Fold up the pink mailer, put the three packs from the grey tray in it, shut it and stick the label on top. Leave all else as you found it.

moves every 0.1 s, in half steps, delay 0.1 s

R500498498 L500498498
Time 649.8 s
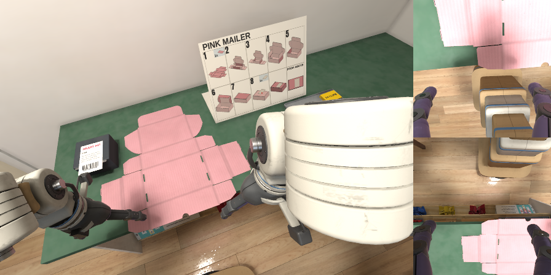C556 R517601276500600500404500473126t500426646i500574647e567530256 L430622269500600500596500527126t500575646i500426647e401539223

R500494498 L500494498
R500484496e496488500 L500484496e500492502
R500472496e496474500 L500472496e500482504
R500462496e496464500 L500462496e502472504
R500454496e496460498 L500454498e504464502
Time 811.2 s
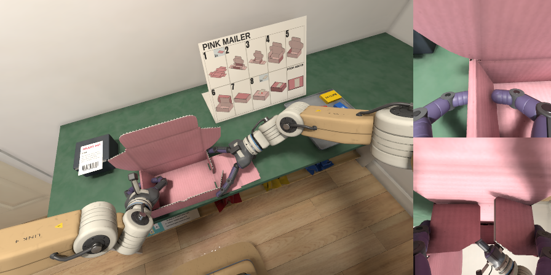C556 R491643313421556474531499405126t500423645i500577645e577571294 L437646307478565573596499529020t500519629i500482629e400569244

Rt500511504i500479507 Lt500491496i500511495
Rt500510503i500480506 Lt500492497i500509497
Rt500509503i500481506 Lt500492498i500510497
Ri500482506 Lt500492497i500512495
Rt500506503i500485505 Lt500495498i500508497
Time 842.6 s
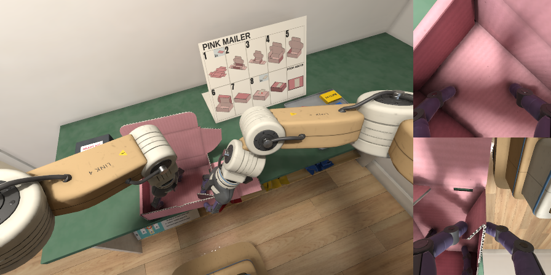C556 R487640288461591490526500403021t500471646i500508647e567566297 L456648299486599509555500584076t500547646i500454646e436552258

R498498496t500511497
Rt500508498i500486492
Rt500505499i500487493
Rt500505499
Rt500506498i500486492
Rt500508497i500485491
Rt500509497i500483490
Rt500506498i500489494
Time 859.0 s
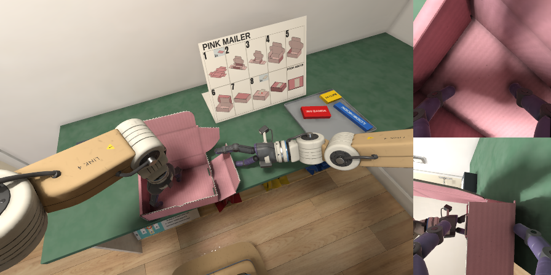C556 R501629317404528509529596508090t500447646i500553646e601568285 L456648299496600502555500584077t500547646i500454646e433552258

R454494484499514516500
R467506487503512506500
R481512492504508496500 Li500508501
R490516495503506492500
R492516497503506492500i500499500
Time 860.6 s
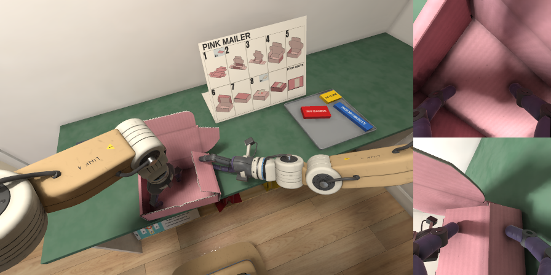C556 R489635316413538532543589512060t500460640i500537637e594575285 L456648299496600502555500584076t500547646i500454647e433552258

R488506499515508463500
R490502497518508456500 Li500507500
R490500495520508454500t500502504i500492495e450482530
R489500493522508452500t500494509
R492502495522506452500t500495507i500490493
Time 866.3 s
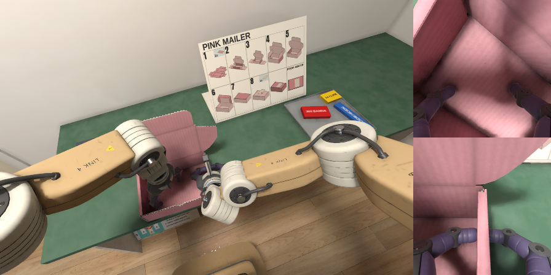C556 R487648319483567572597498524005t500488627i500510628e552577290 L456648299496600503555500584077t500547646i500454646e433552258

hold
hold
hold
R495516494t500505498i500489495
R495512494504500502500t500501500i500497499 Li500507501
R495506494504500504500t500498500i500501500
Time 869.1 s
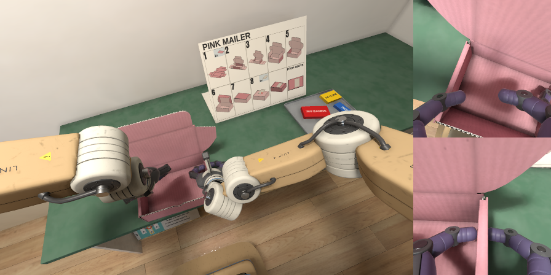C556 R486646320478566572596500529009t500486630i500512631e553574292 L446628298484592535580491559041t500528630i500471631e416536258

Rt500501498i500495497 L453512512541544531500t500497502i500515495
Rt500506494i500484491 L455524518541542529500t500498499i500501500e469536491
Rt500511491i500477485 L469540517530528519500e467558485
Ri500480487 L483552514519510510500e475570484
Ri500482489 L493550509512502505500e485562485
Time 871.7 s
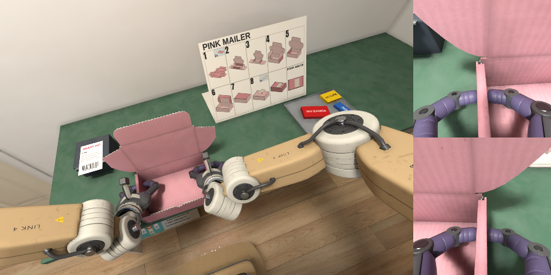C556 R486647320478566571596500529005t500488629i500509630e553574292 L433646304481565574596499526008t500513631i500488631e405556252

Lt500495495i500512493
Lt500490492i500520487
Lt500489493i500519488
Li500518489
Lt500490495i500517490
Lt500491495i500516490
Lt500492496i500515492
R500494498 L502494498t500494497i500513493
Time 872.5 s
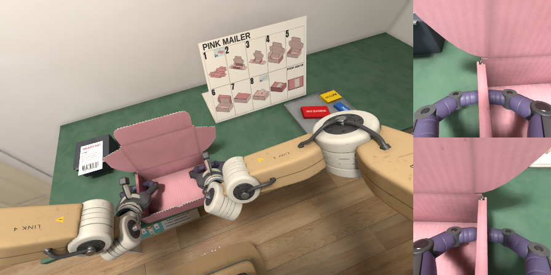C556 R486647320478566571596500529005t500488629i500509630e553574292 L432646305481565573596499527005t500512629i500490630e405556252

R502488498 L502486498i500512494
R502482502i500492495 L502480502t500495497i500511494
R505480508 L505480506t500496497i500510494
R507482513500498500500 L507484509500498500500t500496498i500509495
R510484517e517492507 L509486511t500496498i500508496
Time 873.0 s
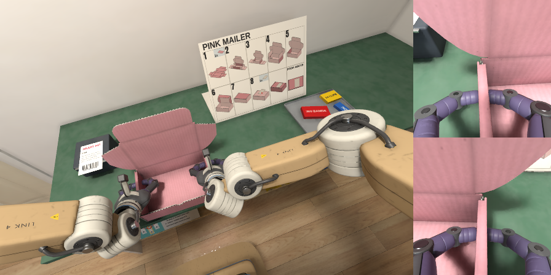C556 R486643322478567571596500529005t500488629i500509630e555573293 L433643306481565573596499527005t500512629i500491630e404555252

R510488517500498498500 L511488511500498500500
R511490515 L511488511500498500500i500507496
R509490511 L507490509t500496498
hold
hold
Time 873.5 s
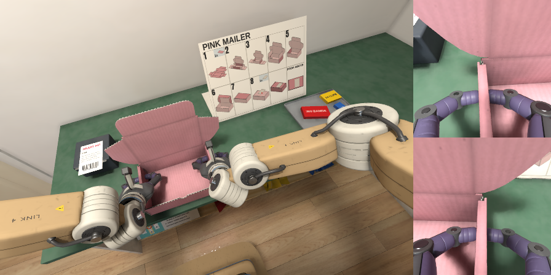C556 R489641326478567571595500530005t500488629i500509630e559571294 L435641309479565573596499528005t500513630i500491630e405555252

Rt500505498i500491495
hold
Li500506496 B500498500
B502490499
Ri500492495 B504479499
R506498503500500502500 B505468499
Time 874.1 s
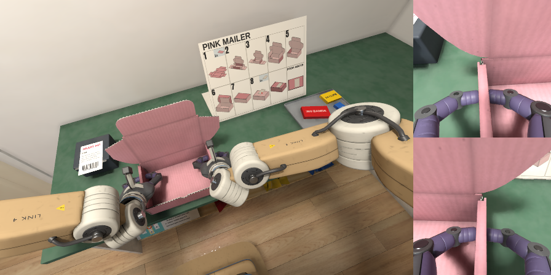C556 R490641326478567571595499530005t500487630i500509630e561571295 L436641310480565573596498528005t500513630i500491630e407555253

B507457499
B509450499
Rt500504498 B510443498
R502498498 B510440498
B511436498
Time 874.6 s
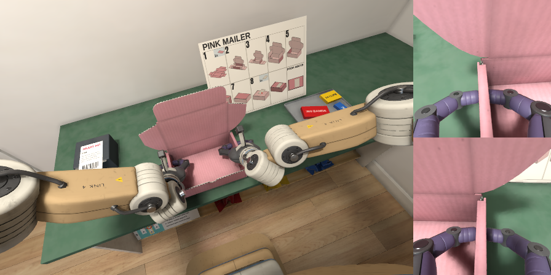C556 R513641339478567571596500530005t500487630i500509630e583571307 L459641322480565573596499528005t500513630i500491630e429555265

B511436498
B510440498
B509447499
B508453499
B506463499
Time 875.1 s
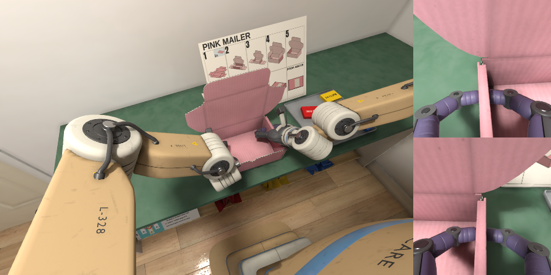C556 R544641354478567571596500529005t500487630i500509630e613571322 L490641338480565573596499527005t500513630i500491630e459555281

B505473499
B503485499
hold
hold
hold
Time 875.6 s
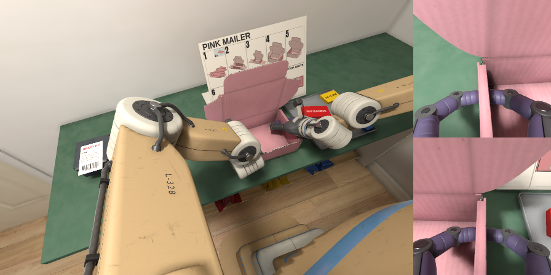C556 R555641360478567571596500529005t500487630i500509630e624571327 L501641344480565573596499527005t500513630i500491630e470555287

hold
hold
hold
hold
R500508498 L500508498
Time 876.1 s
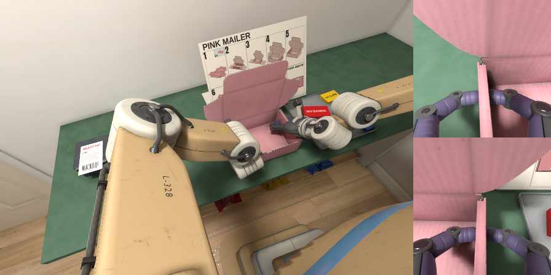C556 R555641360478567571596500529005t500487630i500509630e624571327 L501641344480565573596499527005t500513630i500491630e470555287

R500518498 L502518498
R500520500 L502518498
R500516498 L500514498
R500510498 L500510498t500495497i500509495
R500506496 L502508496
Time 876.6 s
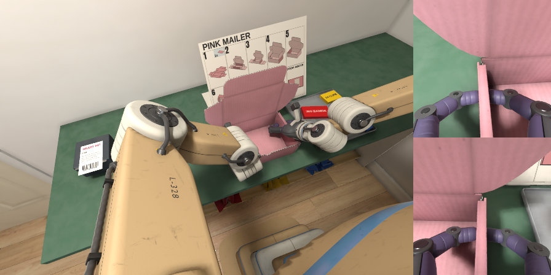C556 R554646360478567571596500529005t500487630i500509630e622571327 L501645344480565573596499527005t500513630i500491630e473557287

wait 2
Ri500494496
Rt500501500i500498499
Rt500499500i500501500
Rt500496500i500503500
Rt500494500i500505500
Rt500486501i500515500
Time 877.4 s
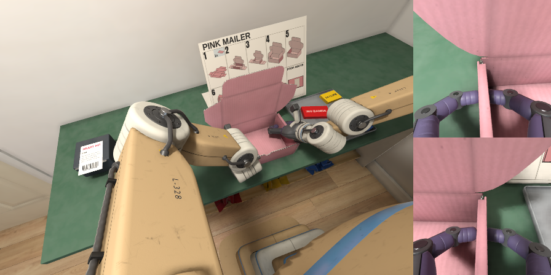C556 R554647360478567571596500529008t500486630i500511630e621571327 L501646344480565573596499527005t500512629i500491630e473558287

Rt500490500
Rt500494500i500510500
hold
Rt500501500
hold
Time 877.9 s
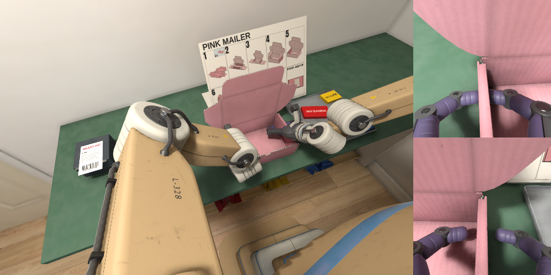C556 R554647360478567571596500529034t500474630i500525630e621571327 L501646344480565573596499527005t500512629i500491630e473558287

hold
hold
Re482484506
R500498498e465470509
Re457464510
Re454464506
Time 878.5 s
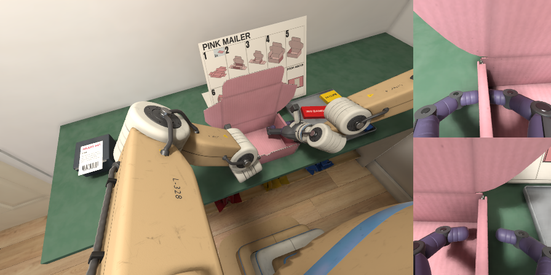C556 R554647360478566572596500529033t500475630i500525630e618567328 L501646344480565573596499527005t500512629i500491630e473558287

Re452462502
R498480496498500498500e468464505
R495458490496498496500e495472510
R496438482490498497500
R504426476484500495500e513468513
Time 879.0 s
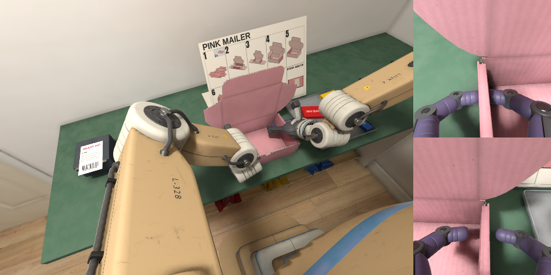C556 R554641358478568569595500531033t500475630i500525630e610558330 L501646344480565573596499527005t500512629i500491630e473558287

R514414479472510500500e514444517
R527402482457526510500e524408522
R533404489447540519500e542386522
R534414495442546525500e567400514
R532420499438550527500
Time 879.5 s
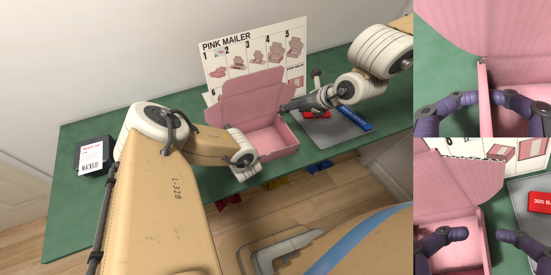C556 R560618354481587546598518507033t500475630i500525630e617538335 L501646344480565573596498527005t500512629i500491630e473558287

R532422503436550530500
R531422505436550530500
R525420508436550530500
R504426518436550530500
R480432528436550532500
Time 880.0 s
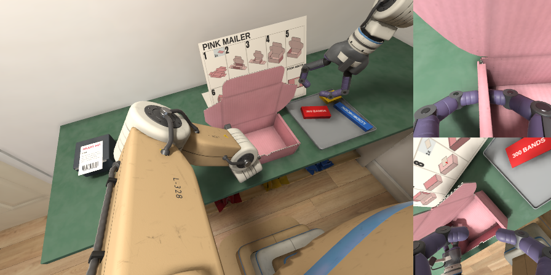C556 R567598355467594504579530447033t500475630i500525630e639528335 L501646344480565573596499527005t500512629i500491630e473557287

R453440538436548532500e464494503
R432448546438546529500e424492505
R422452551440546529500e398502501
R426460547442544527500e385508496
R440482525462532519500e413518492
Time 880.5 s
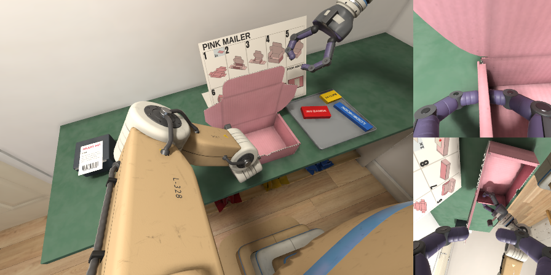C556 R551583366437573474540502409033t500475630i500525630e627527336 L501646344480565573596499527005t500512629i500491630e473558287

R452508502483518512500e451530494 L500498498t500494498i500510495
R461530487497508506500
R466538483
R468538481504500502500
R466538479504500502500
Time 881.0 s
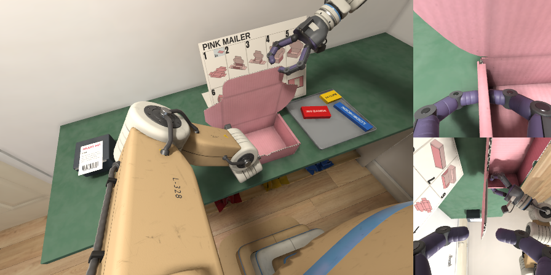C556 R538589367429565473530493405033t500475630i500525630e614534335 L501646344480565573596499527005t500512630i500491630e473558287

R477526484
R491510493 Lt500495498i500509496
Lt500496498
hold
Li500508496
hold
R503496492
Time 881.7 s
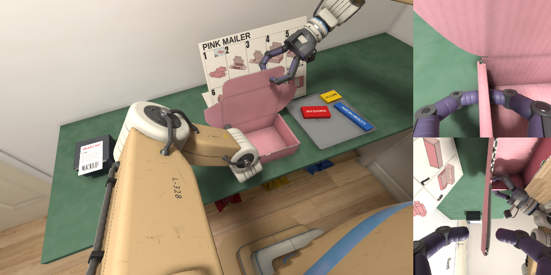C556 R534594366428565474530495405033t500475630i500525630e612538334 L501646344480565573596499527005t500512630i500491630e473558287

R503496490
hold
hold
Rt500502500i500498500
Rt500505500i500496500
hold
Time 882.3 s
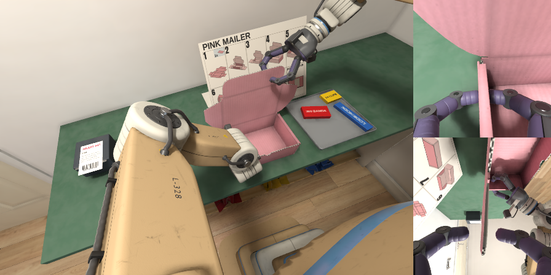C556 R534594365428565474530495405033t500476630i500525630e613539335 L501646344481565573596499527005t500512630i500491630e473558287

Ri500496500
Rt500502500i500496500
Rt500502500i500496500
Rt500497500i500496500
Ri500496500
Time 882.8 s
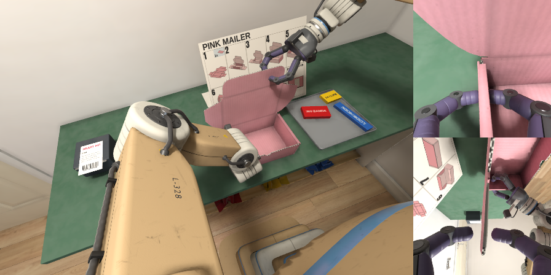C556 R534593365428565474530495405021t500481630i500518630e613539335 L501646344480565573596499527005t500512630i500491630e473558287

Ri500496500
Ri500496500
Ri500496500
Ri500496500
Ri500496500
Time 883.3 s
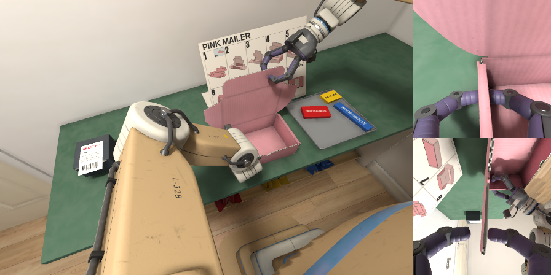C556 R534593365428565474530495405019t500477630i500513630e613539335 L501646344480565573596499527005t500512630i500491630e473558287

Rt500505499i500497499
Rt500503500i500500501
Rt500507500i500496500
Rt500506501i500496501
Ri500495500
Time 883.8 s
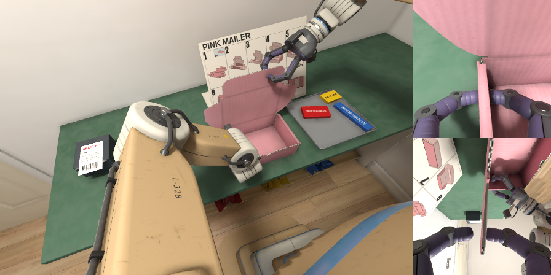C556 R534593365428565474530495405010t500483630i500509630e613539335 L501646344480565573596499527005t500512630i500491630e473558287

Rt500505500i500496500
Rt500505500
Rt500505500
Rt500502498i500495497
Rt500507494i500485490
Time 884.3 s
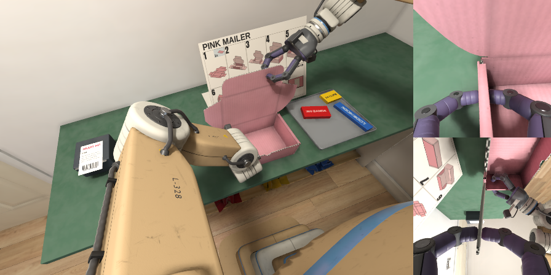C556 R534593365428565474530495405000t500489631i500506631e613539335 L501646344480565573596499527005t500512630i500491630e473558287

Rt500513490i500477482
Rt500515489i500477481
Rt500516489i500476481
R503498494504500502500
R503500486519500506500
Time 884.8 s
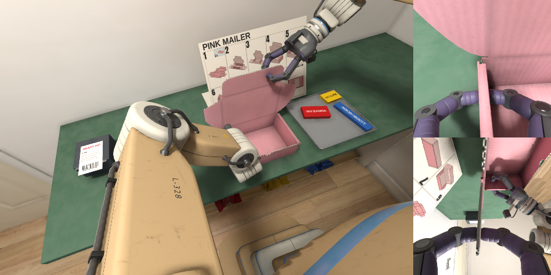C556 R534594365428565474530495405000t500490629i500504630e613539335 L501646344481565573596498527005t500513630i500491630e473558287

R506500481535500511500i500476480e585568507
R508500481543500514500e584582495
R509504483554500517500e585582483
R508506479564500521500
R510510477570502524500
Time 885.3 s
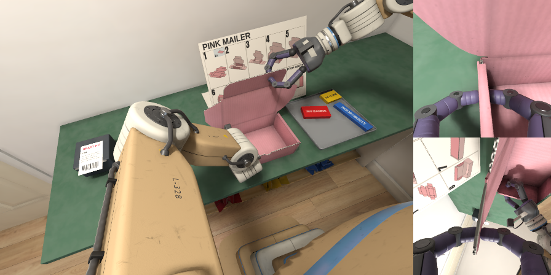C556 R535594362421561498529534411000t500489630i500504630e634554334 L501646344481565573596498527005t500513630i500491630e473558287

R510514475573500526500
R506518477572500524500
R504520482572500524500
R503524484573500526500
R503526490573502526500
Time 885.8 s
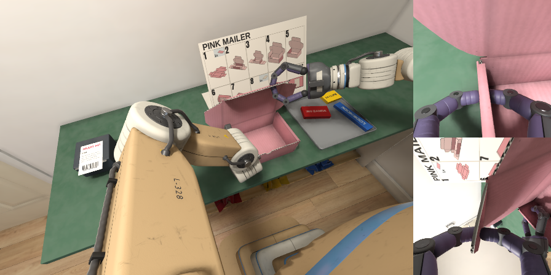C556 R537597357410533529516586452000t500489630i500504631e653574321 L501646344480565573596499527005t500513630i500491630e473557287

R503526492576504525500
R501526494576504525500
R500526498574502526500e461548467
R498524502572502524500 Li500507497
R500510500535502511500
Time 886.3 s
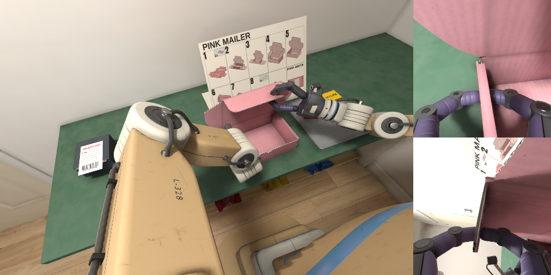C556 R537603356408488537494598518000t500489630i500504631e651590308 L501646344480565573596499527005t500513630i500491630e473558287

R502490496482502496500
R502476496451502486500
R500472496444500481500
R500474498442500481500
R498474500442500481500
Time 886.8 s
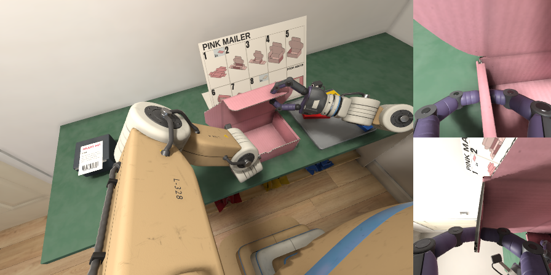C556 R537601356408505539502600492000t500490630i500504631e653588310 L501646344480565573596499527005t500513630i500491630e473558287

R498474502442498481500
R498476504444498481500 Lt500496498i500506497
R498480504461500485500
R500488500483500493500
hold
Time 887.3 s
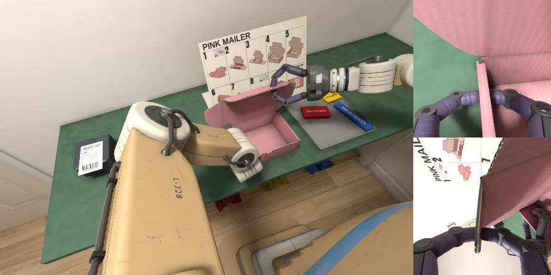C556 R537597357411535530516584449000t500490630i500504631e653575320 L501646344480565573596498527005t500513630i500491630e473558287

hold
Rt500514490i500477482 Li500505497
Rt500507496i500489493 Lt500498499i500502499
Rt500499500i500500501 Lt500501500i500499500
R500496498t500497500i500502500 Lt500503500i500497500
Rt500495499i500504499 Lt500505500i500495500
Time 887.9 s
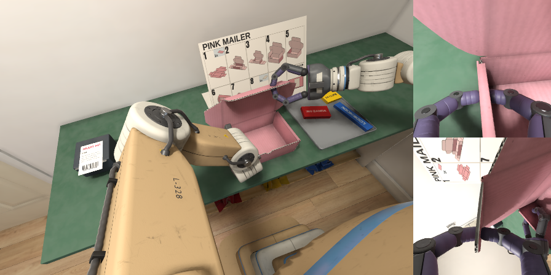C556 R537597357411535529516584448000t500489631i500504631e653574321 L501646344480565573596499527006t500514630i500491630e473558287

Rt500488500i500517499 Lt500513501i500485500
Rt500482500i500521499 Lt500514500i500485500
Rt500489501i500516500 Lt500508499
Rt500497500i500508500 Lt500502499
Rt500503500 Lt500499500
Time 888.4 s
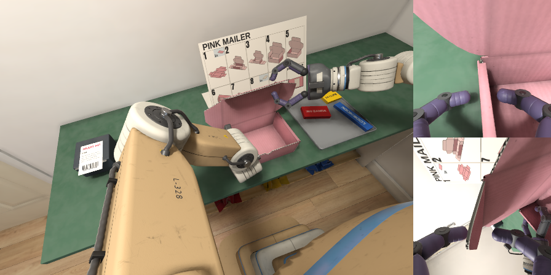C556 R537597357411535529516584449034t500472631i500522630e653574321 L501647344480565573596499527036t500528631i500476630e473558287

Rt500503499 Lt500499500
hold
hold
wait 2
R519482486498500500500 L499484494496494500500
R548464474494500499500 L499466488492488501500
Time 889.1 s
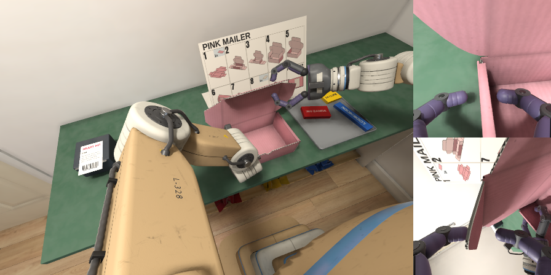C556 R537597357411535529516584448033t500475630i500525630e655574321 L501646344480565573596499527036t500527630i500474630e472558287

R569458466490502495500 L500448480488488499500
R577460467487504493500 L506436471486494495500
R587482484479510486500 L497428462483504491500
R597508506466518477500 L482422451481512490500e443438491
R596524520461522471500 L452434452479526486500e390410457
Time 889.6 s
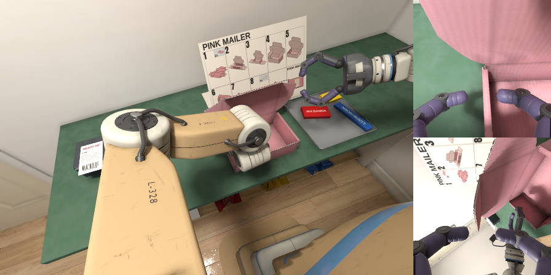C556 R556589351415543529518577438033t500475630i500525630e670564318 L501633337480574564595499531036t500527630i500474630e466557285

R595530528461524469500 L424448460476542478500e345414397
R591536534459526467500 L411448468477556470500e345438351
R594544540457528466500 L403440470479564466500
R591556548457530464500 L426450476487552471500
R587570559455530464500 L465470487494526482500
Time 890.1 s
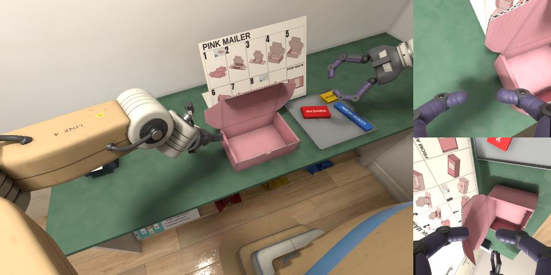C556 R582600359437574524517543411033t500475630i500525630e675552318 L482618327519586547598482493036t500527630i500474630e433538258

R578576562455528466500e430484550
R569572560459526467500e418468553
R559556553467524471500e414462548
R533524529484514481500e440476529
R511504507e473490512
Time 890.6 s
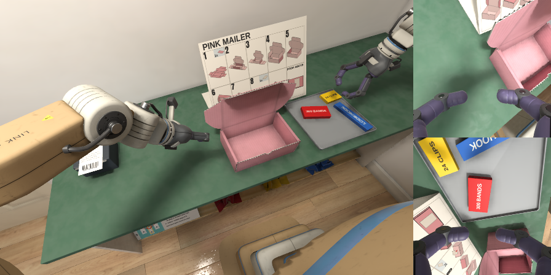C556 R603620375465594502499502400033t500475630i500525630e658546330 L478615326530586542595475483036t500527630i500474630e429537252

hold
hold
L500498500
hold
R500498500
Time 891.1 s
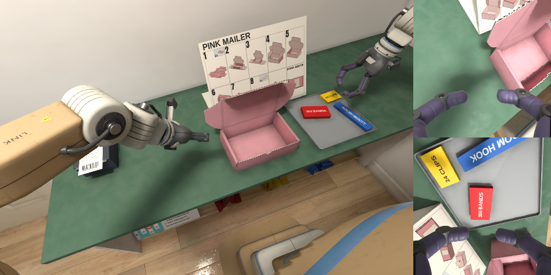C556 R605621376468595501497500400033t500475630i500525630e656545331 L478615326531585542595474483036t500527630i500474630e429537252

R500496502
R500496500
hold
R500498496
hold
Rt500495503i500504503
Rt500476510i500523511
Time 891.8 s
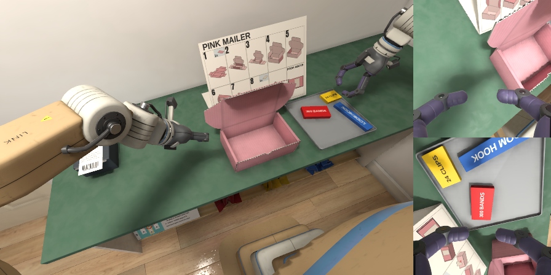C556 R604621376468595501497500400033t500475630i500525630e655545331 L478615326531585542595474483036t500527630i500474630e429537252

Rt500451508i500553510
Rt500438497i500564499
Rt500448488i500554489
Ri500532486
Rt500487492i500515491
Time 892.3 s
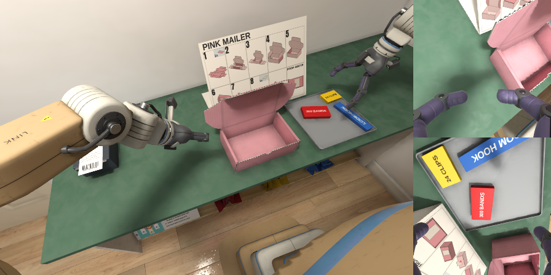C556 R604621376468595501497500400126t500412634i500587638e655545331 L478615326531585542595474483036t500527630i500474630e429537252

hold
Rt500501501i500500499
R488514497t500512511i500487508
R470544499e466516507
R460562501t500512510i500487509e453522510
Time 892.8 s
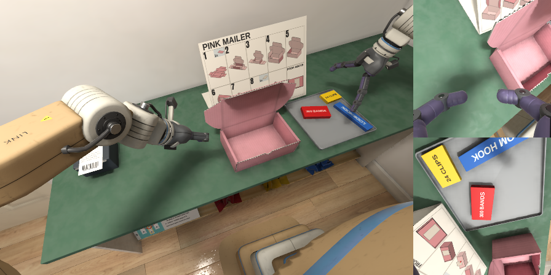C556 R603622376468595501497500400126t500402630i500598631e654545331 L478615326531585542595474483036t500527630i500474630e429537252

R458562504t500514509i500490507
R468546501t500514509i500487509
R486520497t500512507i500486508
Rt500509503i500486505
Rt500508501i500485503
